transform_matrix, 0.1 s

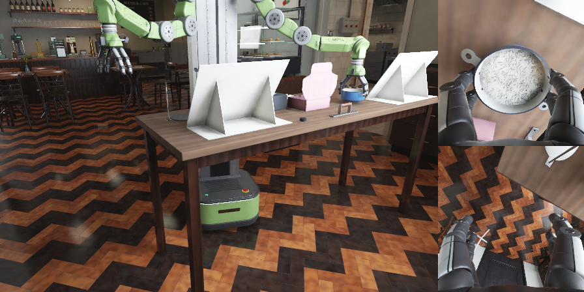R 408 -534 1054, 0 0 -100, 67 74 0, 126, tips 18 -74 147, 18 74 147, -18 74 147, -18 -74 147. L 273 708 878, 0 0 -100, 79 61 0, 112, tips 19 67 148, 18 -61 148, -18 -61 148, -18 66 147. Base. Camera 1716 -328 1160, -92 17 -34, 19 98 -2
right matrix: -0.738 0.674 0.003 0.408 0.674 0.739 -0.003 -0.534 -0.004 0.000 -1.000 1.054; gripper: 0.126; thumb: 0.018 -0.074 0.147; index: 0.018 0.074 0.147; middle: -0.018 0.074 0.147; ring: -0.018 -0.074 0.147
left matrix: -0.607 0.794 0.002 0.273 0.794 0.607 0.000 0.708 -0.001 0.001 -1.000 0.878; gripper: 0.112; thumb: 0.019 0.067 0.148; index: 0.018 -0.061 0.148; middle: -0.018 -0.061 0.148; ring: -0.018 0.066 0.147
base: 0.000 0.000 0.000

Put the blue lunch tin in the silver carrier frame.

right matrix: -0.739 0.674 0.004 0.408 0.674 0.739 -0.002 -0.534 -0.005 0.001 -1.000 1.054
left matrix: -0.607 0.794 0.001 0.272 0.794 0.607 0.000 0.708 0.000 0.001 -1.000 0.887; gripper: 0.098; thumb: 0.019 0.042 0.151; index: 0.018 -0.012 0.145; middle: -0.018 -0.013 0.145; ring: -0.018 0.013 0.144
